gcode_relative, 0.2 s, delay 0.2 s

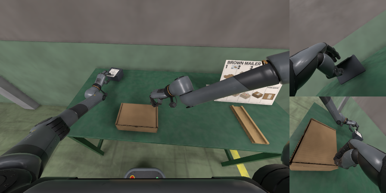R 479 -66 118, 0 0 -100, 50 87 0, 0, tips 16 43 123, 24 51 125, 6 48 123, -14 43 56. L 806 311 76, 84 -22 -50, -48 12 -87, 34, tips 17 -22 123, 26 -72 125, 6 -72 125, -13 -40 67. Base. Head 0 49. Camera 129 0 597, 66 0 -75, 0 -100 0

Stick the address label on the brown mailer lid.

T1 G91 G1 X0.0 Y0.0 Z0.0 A0.0 B0.0 C0.0 S0.1
T2 G91 G1 X8.7 Y-5.5 Z-6.0 A-0.6 B0.9 C-0.2 S34.3
